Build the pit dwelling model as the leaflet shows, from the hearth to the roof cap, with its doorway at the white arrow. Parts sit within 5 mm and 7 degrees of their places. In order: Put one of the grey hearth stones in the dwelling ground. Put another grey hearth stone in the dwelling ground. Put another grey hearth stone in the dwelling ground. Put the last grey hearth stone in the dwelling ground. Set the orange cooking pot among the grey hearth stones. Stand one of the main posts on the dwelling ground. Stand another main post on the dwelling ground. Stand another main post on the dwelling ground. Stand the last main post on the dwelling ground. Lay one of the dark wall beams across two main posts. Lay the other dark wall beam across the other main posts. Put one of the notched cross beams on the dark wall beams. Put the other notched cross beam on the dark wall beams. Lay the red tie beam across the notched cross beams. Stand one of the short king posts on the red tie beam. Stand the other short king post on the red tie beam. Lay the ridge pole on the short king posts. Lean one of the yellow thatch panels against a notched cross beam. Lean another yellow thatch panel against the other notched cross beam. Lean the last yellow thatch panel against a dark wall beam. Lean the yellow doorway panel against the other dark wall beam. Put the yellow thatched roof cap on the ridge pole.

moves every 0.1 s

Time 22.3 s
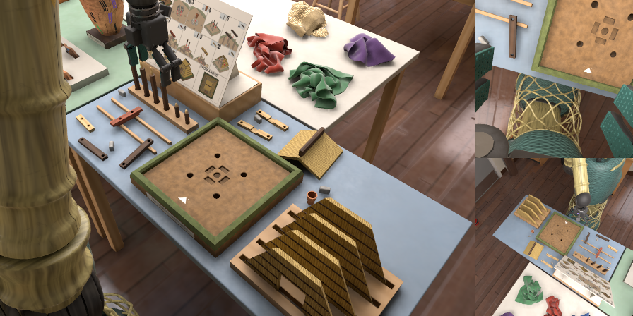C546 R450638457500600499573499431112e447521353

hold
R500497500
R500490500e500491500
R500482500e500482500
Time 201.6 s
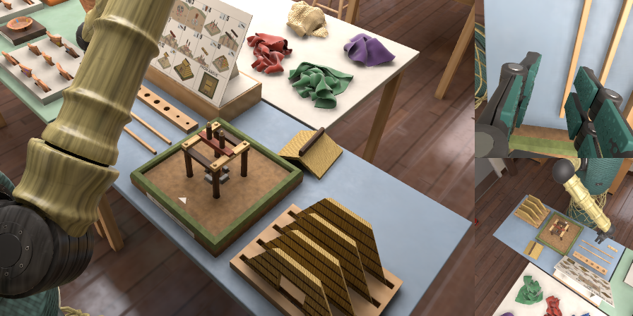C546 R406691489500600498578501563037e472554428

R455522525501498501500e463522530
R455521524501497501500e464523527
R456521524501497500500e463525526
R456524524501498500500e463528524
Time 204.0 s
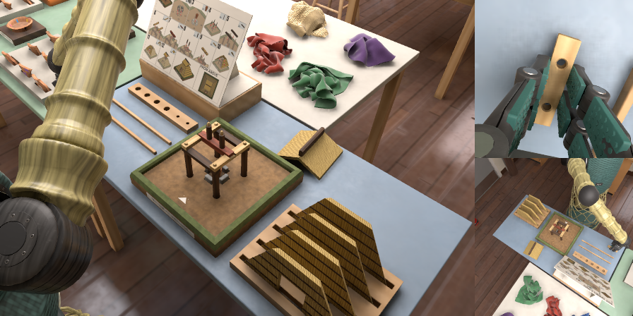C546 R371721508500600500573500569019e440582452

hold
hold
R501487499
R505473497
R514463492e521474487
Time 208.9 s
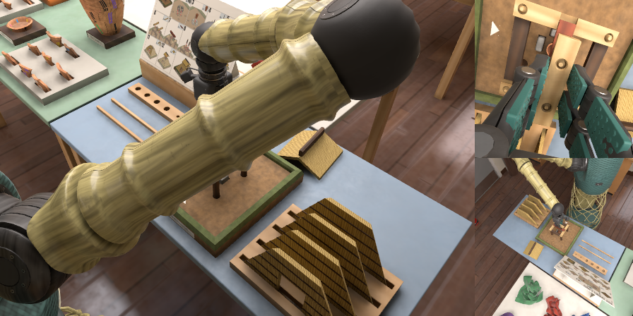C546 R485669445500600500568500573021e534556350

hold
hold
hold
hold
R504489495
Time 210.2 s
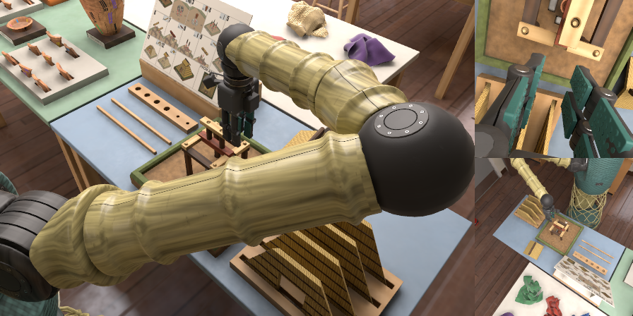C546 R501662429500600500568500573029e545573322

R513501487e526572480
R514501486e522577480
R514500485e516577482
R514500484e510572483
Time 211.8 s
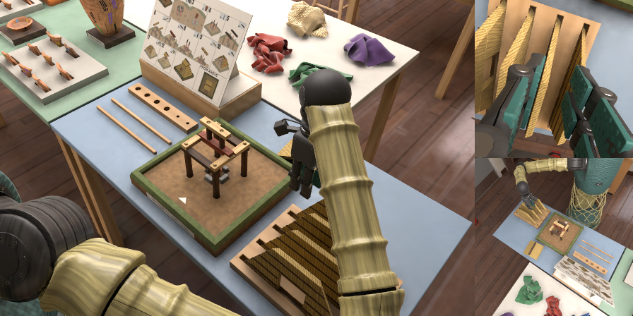C546 R539662391499600500569501573029e545656284

R529501470e487499468
R532502467e485499466
R534505465e484502468
R533509465e482508469
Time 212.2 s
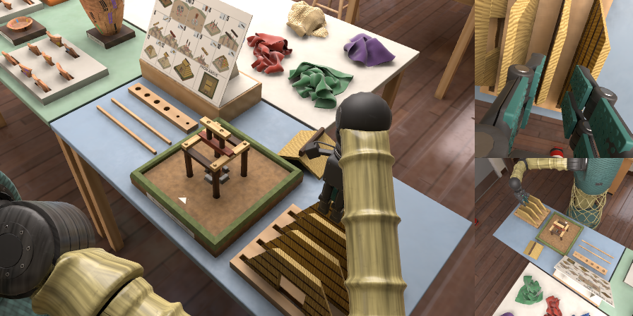C546 R553664376499600500569501573029e539656270

R528514470e483508473
R519518481e488497479
R510517491e493491485
R503508497e497493493
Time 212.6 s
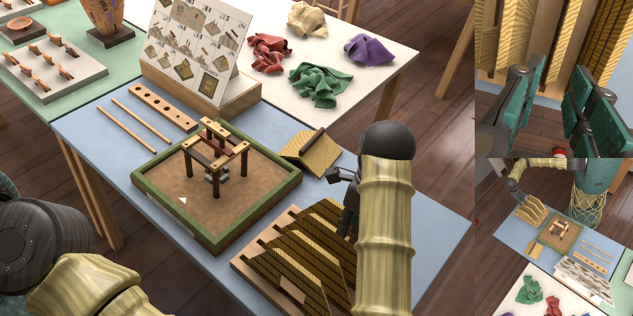C546 R560671369499600499569501573029e533656260

hold
R497498500500500499500
hold
R497504501
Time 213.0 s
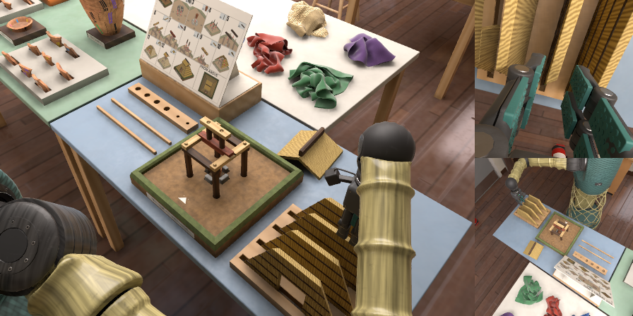C546 R560671369500600499569501573029e533656260

R497515502500500499500e497491492
R497521502e496484488
R497519500e496482488
R498514500e497485491
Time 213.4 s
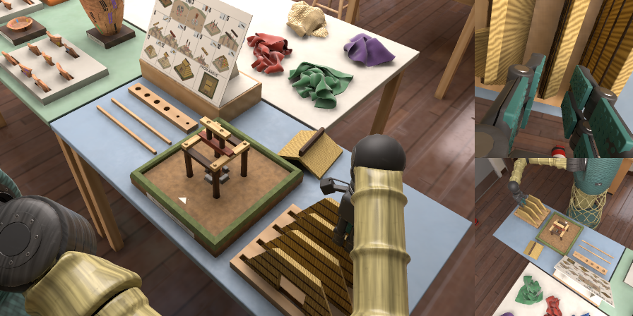C546 R559680369500600499569501573029e532650256

R499509500e498493495
R499505500501500500500e498498497
Re498502498
hold
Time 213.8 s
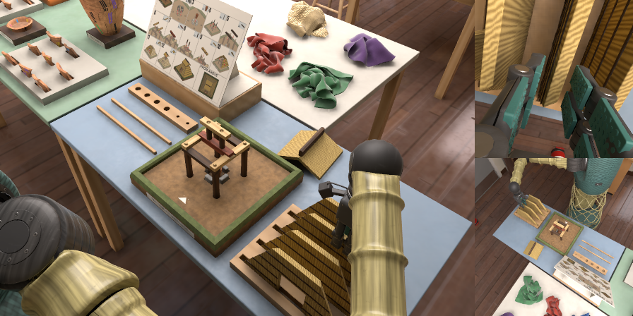C546 R559681369500600500569500573029e531648255

hold
hold
R501500500
R501500500500500500477
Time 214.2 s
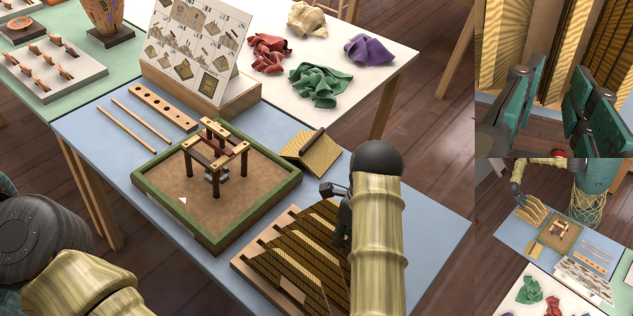C546 R559682369500600500569500573029e531649255

hold
hold
R498499500
hold
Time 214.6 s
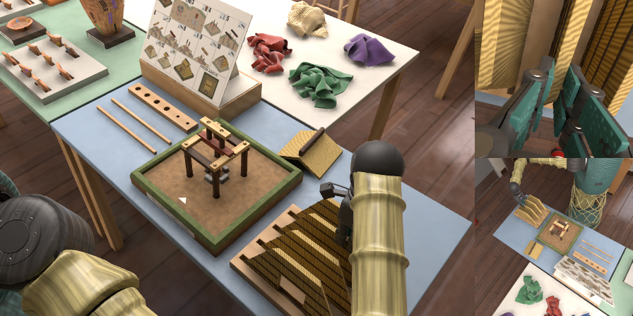C546 R560682369500600500569500573011e531649255

hold
hold
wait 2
R498499501
hold
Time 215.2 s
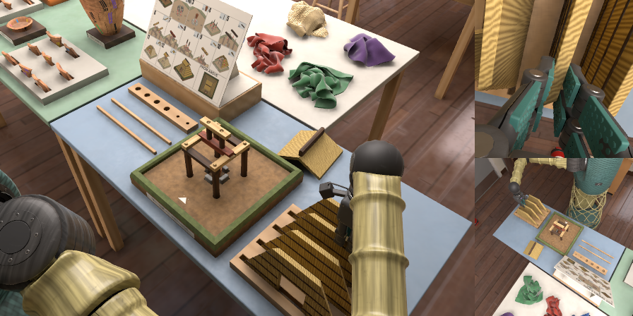C546 R559682369500600500569500573011e531649255

hold
hold
R498489500
R499477500e503488501
R499464500e505471501
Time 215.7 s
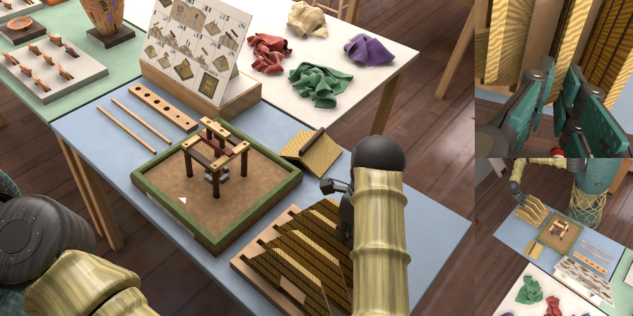C546 R559677369500600500569500573011e532646255

R498454500e505462500
R497447501500502500500e505461502
R496445503499505500500
R489449509499510501500
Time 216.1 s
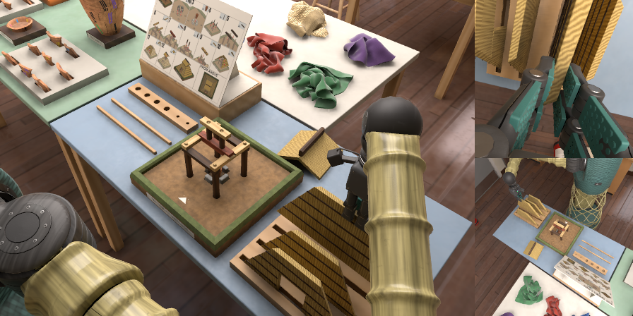C546 R559656369500600499571500570011e535632257

R482454516499513501500
R473462522498515502500
R466468528498516502500
R462476532499515502500
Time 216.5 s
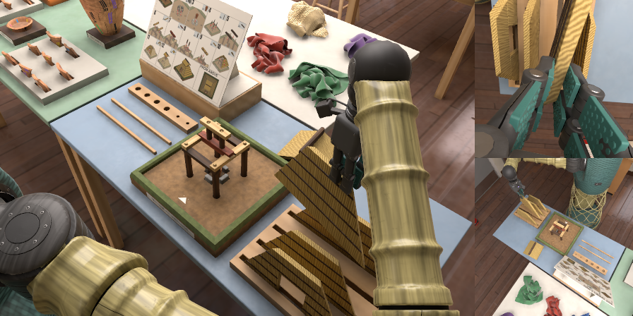C546 R549638378498600498585503553011e543630270

R460482534499515502500
R459486534499516503500
R458488535500516503500
R460489535500516503500
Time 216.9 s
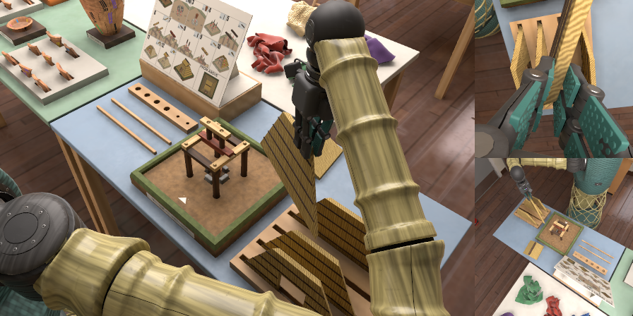C546 R532632393495600497595506532011e550627288

R461489534500515503500
R461489534500515503500
R461489533500516503500
R462489533500516503500
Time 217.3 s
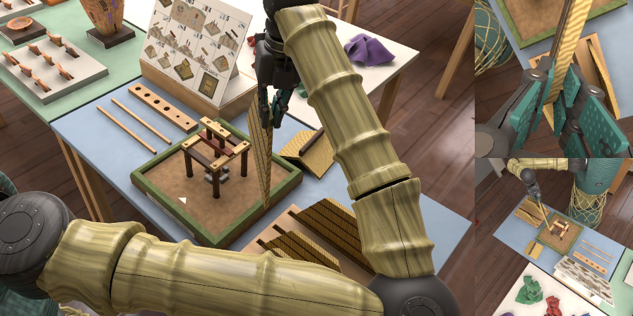C546 R514626408492600498599509509011e555623307

R461489534500516503500
R459488535501516502500e505498554
R458487535501515502500
R454487537501517503500
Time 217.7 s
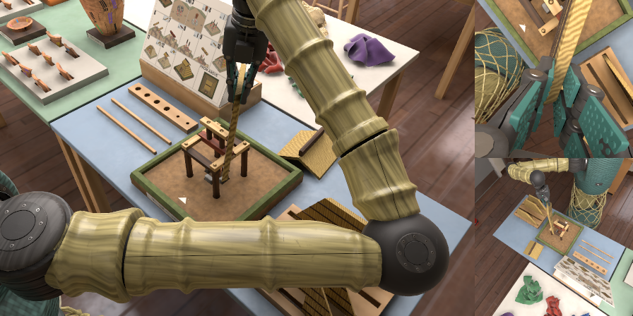C546 R501623420489599500599511490011e557621329

R456487537501516503500
R459488535501516502500
R459487533501516502500e492483547
R458489535502516502500e490481544
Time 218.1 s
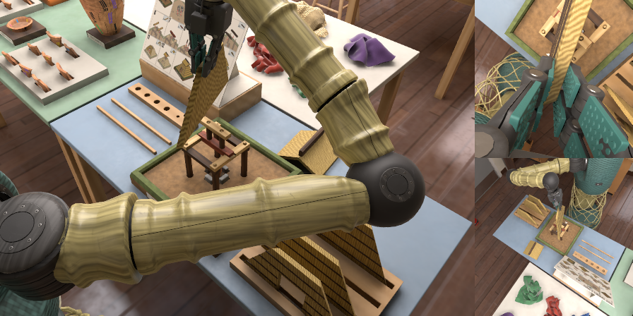C546 R482617436487599504593514466011e555615352

R457491535502516502500e488476540
R459500534502515502500e488478535
R461509533502515502500e488485533
R470525525502515502500e493500522
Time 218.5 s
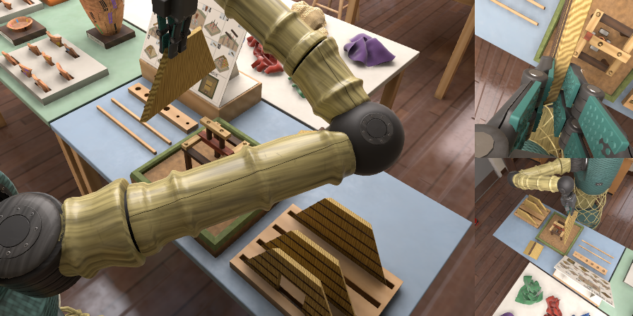C546 R462617453486598510580517443011e550607370

R481541516502515502500e499511508
R492550507502510501500e504518497
R498553502e506521492
R500554500e506521490
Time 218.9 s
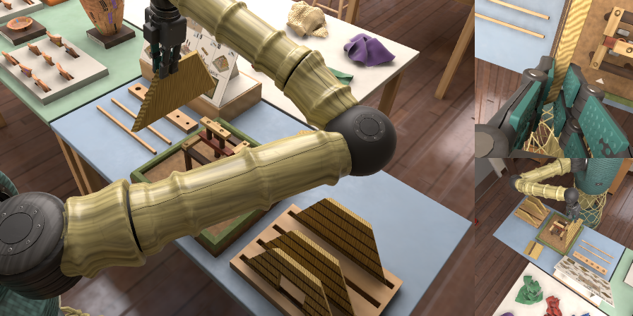C546 R457634457486598514571520432011e550614371

R500554499e506520489
R500554499e505521491
R501553499
R501545499
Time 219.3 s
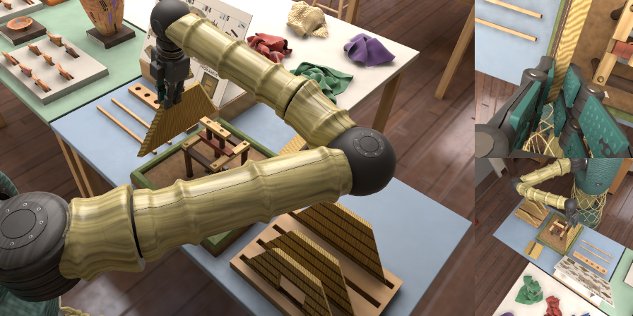C546 R457660457486598514571520432011e552622368

R500534499
R500519499
hold
hold
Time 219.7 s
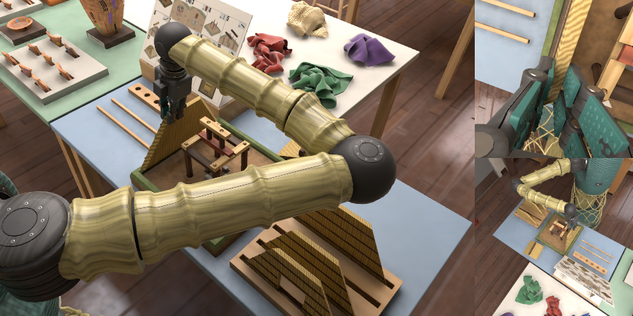C546 R457670457486598514571520432011e552625367

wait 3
R500500500
hold
R500500499
hold
hold
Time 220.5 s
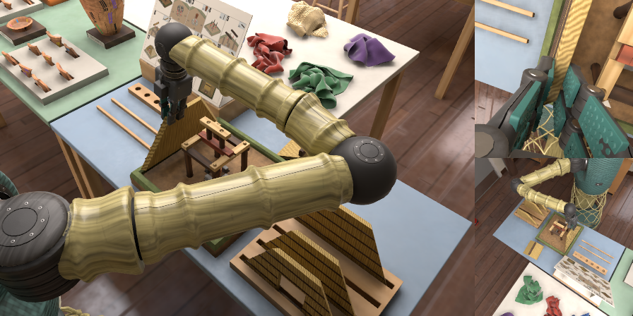C546 R457670457486598514571520432011e552625367

hold
R500504501
R500509502501499500500e500507500
R500510501501499501500
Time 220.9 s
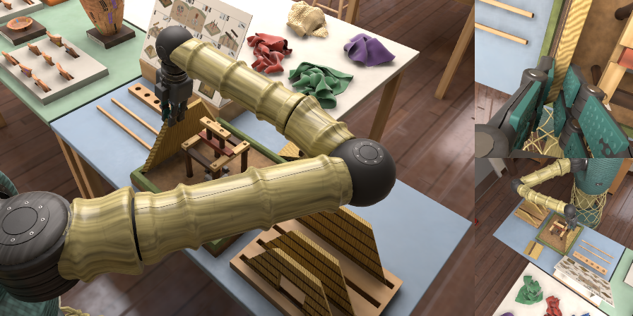C546 R457673457485598514571520433011e552626367

R500509499501500501500
R501508498502500502500
R503506497503500503500
R507504494505500505500
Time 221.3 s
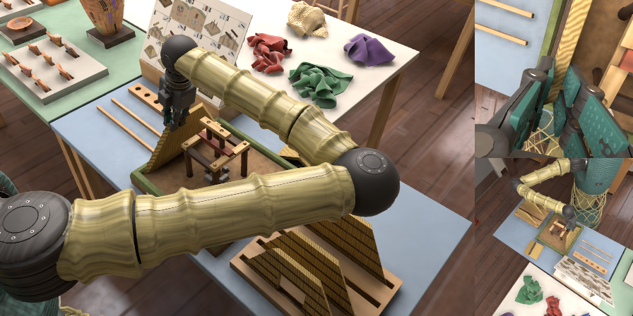C546 R458676456482597517570525434011e553628363

R510505490507500507500
R511507489507500508500
R510507490507500507500
R508506492506500506500
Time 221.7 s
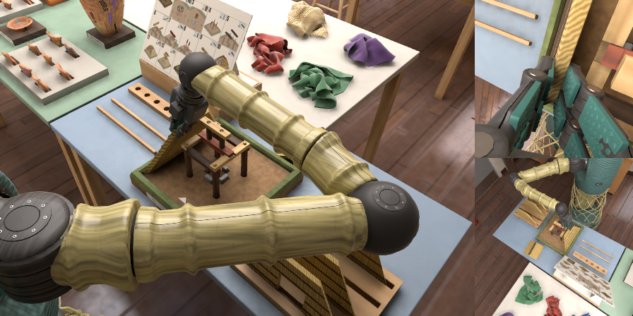C546 R463678452471592527567540437011e557630346

R506505495505500505500
R503504497
hold
hold
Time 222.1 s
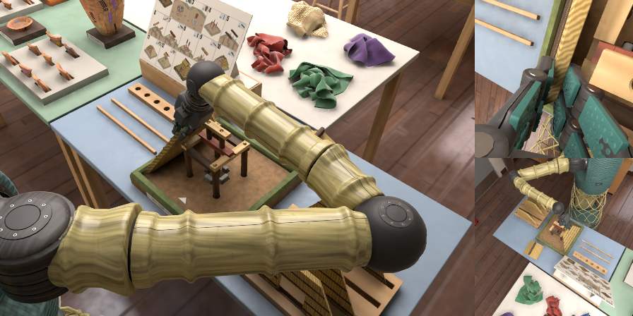C546 R464679451468590530565544439011e557630339

hold
R500500500500500500500
hold
R499499500
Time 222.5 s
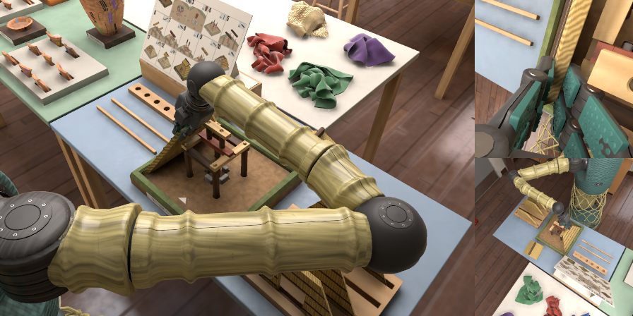C546 R465679451468590531565544439011e557630338

hold
R499500500500500500514
R499500500500500500509
hold
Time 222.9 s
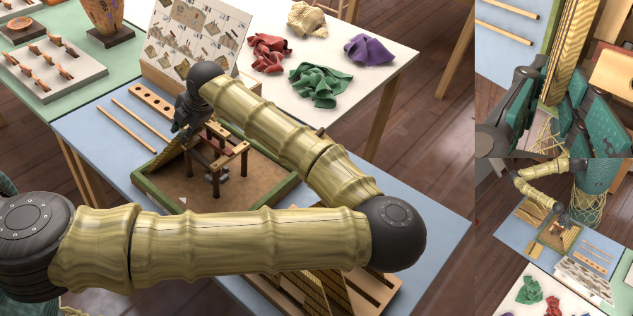C546 R464679451468590530565544438021e557630339

hold
R501499499501500501500
R504498496502500503500
R506497494503500505500
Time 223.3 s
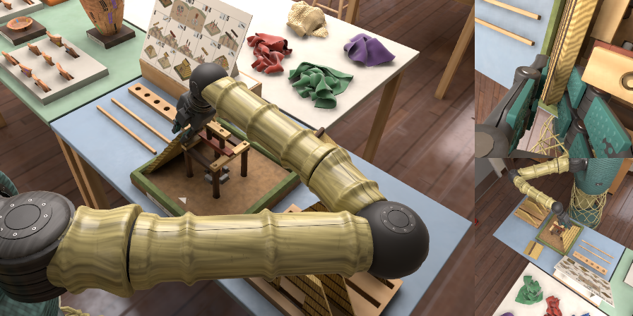C546 R466678450466588532564547439021e557630336

R507498493504500505500
R506497493503500503500
R505494494
R503492496
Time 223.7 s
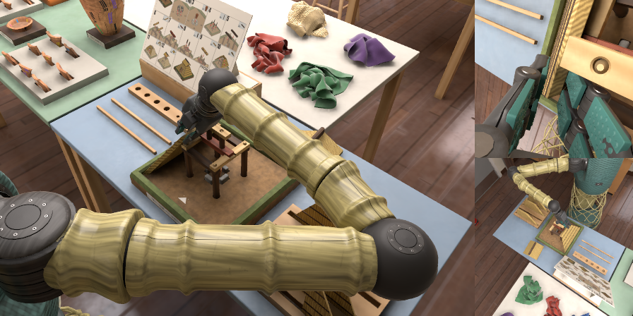C546 R468676447462586535562552441021e557629328

hold
hold
hold
R500483501
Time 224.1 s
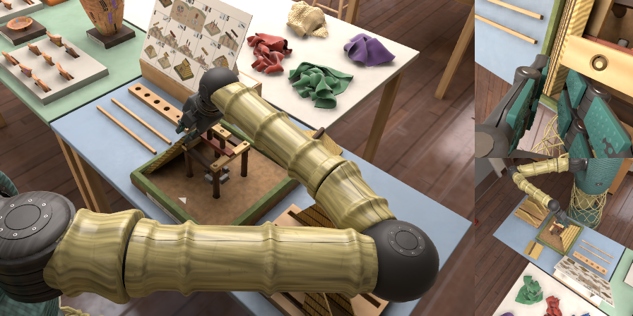C546 R468675447462586535562551441020e557629327

R500465500500501500509
R502456498499506499500
R507457496497512497500
R517464491496516496500
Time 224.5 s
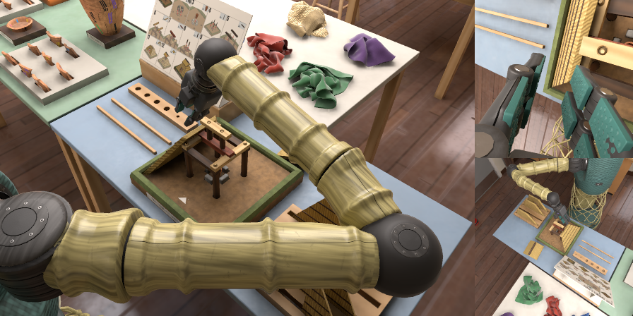C546 R470659446467587537557549434029e557625327

R527474485495518496500
R534485480494518497500
R538494478494518497500
R538502478494518497500
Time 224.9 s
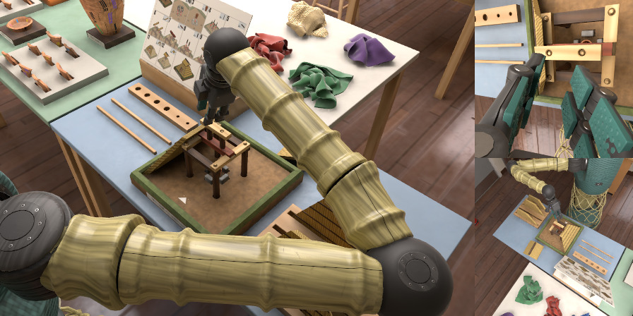C546 R486651436483592536537540416029e557624316

R538506478494518497500
R539508477493519497500
R539509477493519498500
R538510478493518498500
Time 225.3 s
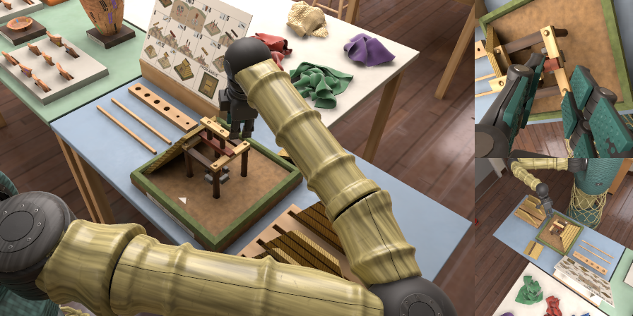C546 R501654428494595532516532407029e555626303

R537509478493518498500e494500475
R537509478493518499500
R538509477493518500500
R538510477493519500500
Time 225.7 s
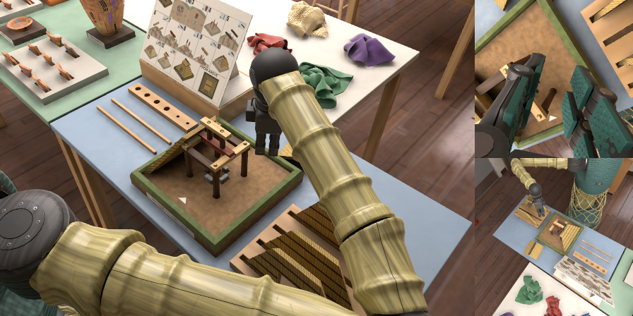C546 R519658417502598522487522403029e552627292

R538510477493519500500
R538509477493518501500
R537509477493518501500
R538510477494519501500
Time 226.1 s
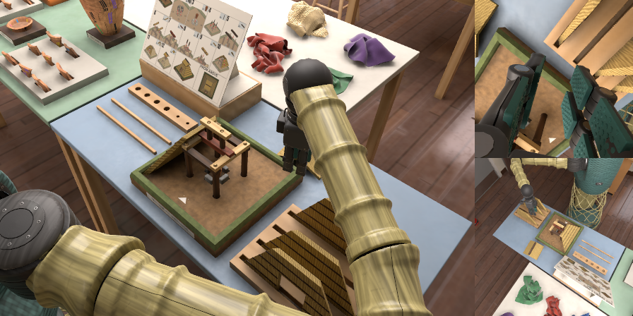C546 R535662407504599511461512409029e549628284

R537510478494518502500
R537511477494518503500
R535512479494518503500
R528514482495516502500
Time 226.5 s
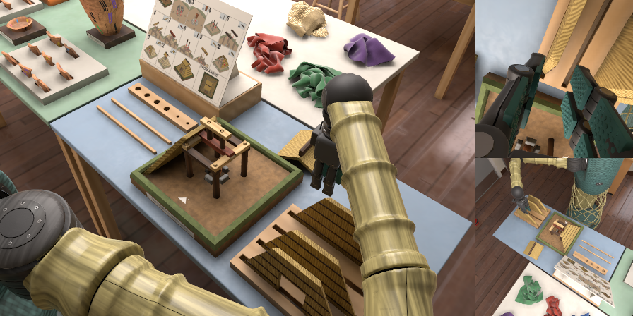C546 R551668397501600502438502422029e546629278

R520514487496512501500
R511509493498507501500
hold
hold
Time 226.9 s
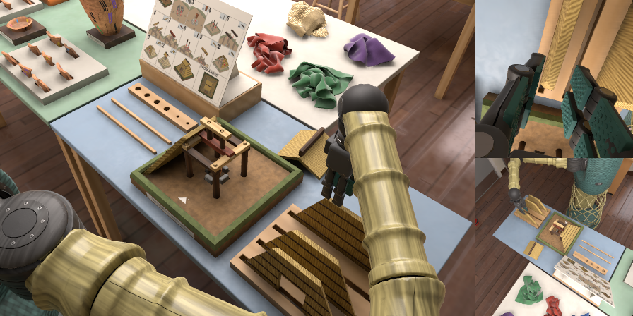C546 R556671394499600500431499428029e545629276

hold
hold
hold
R496499501
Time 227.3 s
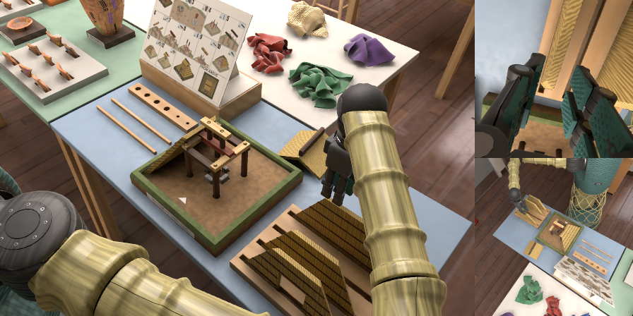C546 R555671394500600500431500428029e546629276

R495498502
hold
hold
hold
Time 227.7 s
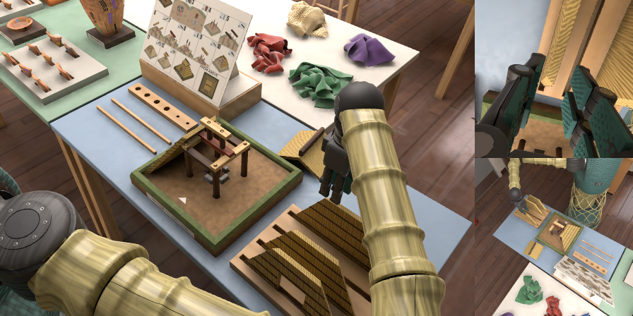C546 R554670395500600500431500428029e546629276

hold
R501509499
R502517498499500500500
R502520498
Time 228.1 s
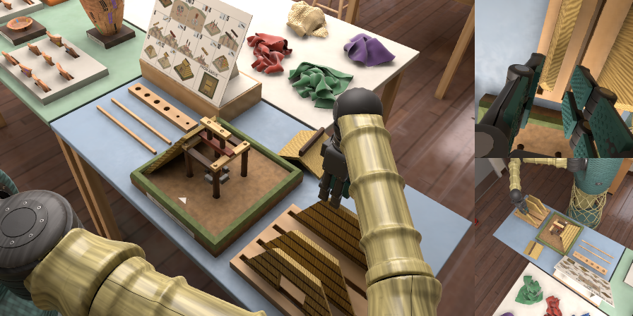C546 R555675395500600499431499427029e546629276

R502519499
R501516499
R501512499
R500509500
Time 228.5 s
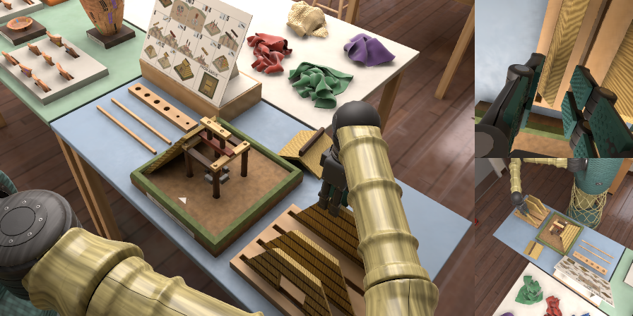C546 R555681394500600499431499428029e545629275

R499505500
hold
R498499501500500500500
hold
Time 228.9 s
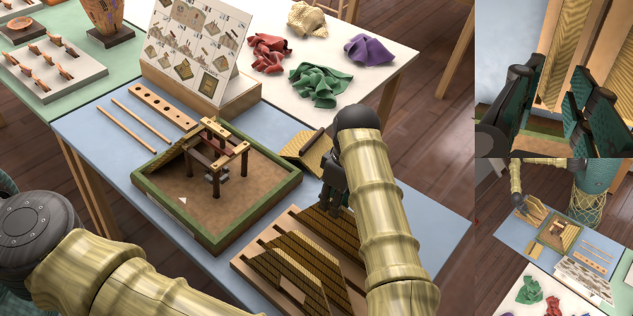C546 R556683394500600499431499428029e545629275

hold
hold
R498499500500500500477
hold
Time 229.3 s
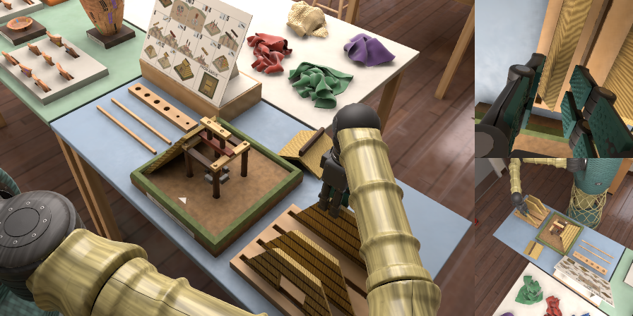C546 R555682394499600499431499428021e545629275

hold
hold
hold
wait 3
R501500499
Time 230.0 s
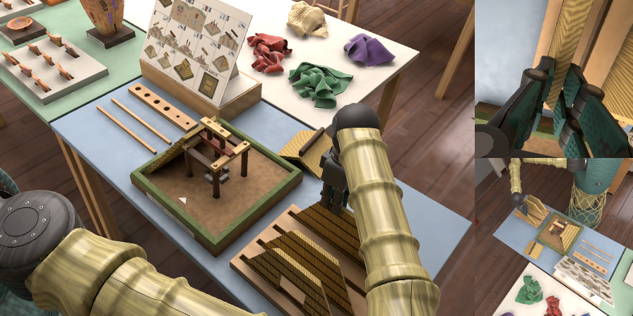C546 R555682394499600499431499428011e545629275

hold
hold
R500499500
R500492500
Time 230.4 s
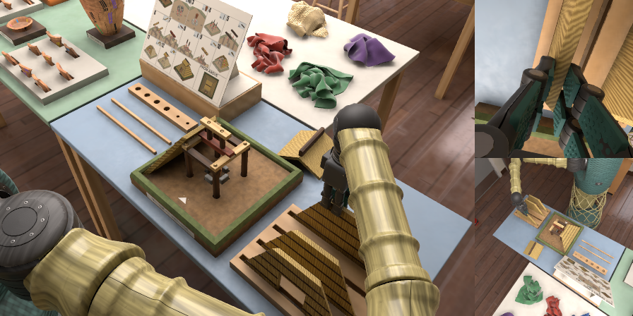C546 R556682394499600499431499428011e545629275

R499482500500499500500
R496476501499494500500
R492474503499489501500
R485478506498484501500
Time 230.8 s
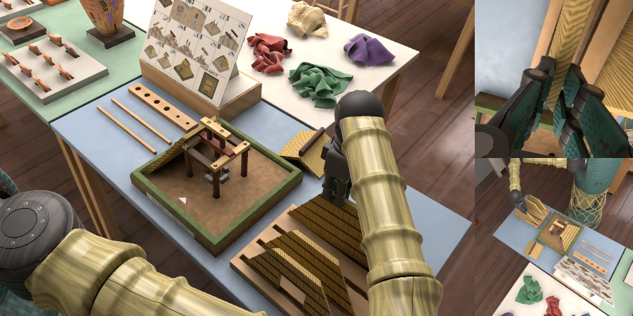C546 R555675394499600498435498424011e546629276

R480484508498483501500
R476489510497482501500
R474492511497482501500
R474494511498482501500
